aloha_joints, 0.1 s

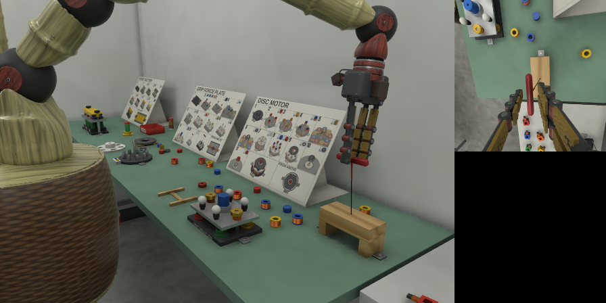R joints 26 44 17 53 -8 74 60, 675 -352 214, -19 -7 -98, 97 12 -20, 30. Torso joints 260. Base. Camera 98 -934 449, 40 87 -28, 91 -42 -1
[0.448, 0.767, 0.298, 0.931, -0.146, 1.286, 1.052, 0.22, 0.260, 0.000, 0.000, 0.000]

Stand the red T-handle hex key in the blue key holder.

[0.447, 0.757, 0.304, 0.941, -0.148, 1.273, 1.055, 0.00, 0.260, 0.000, 0.000, 0.000]
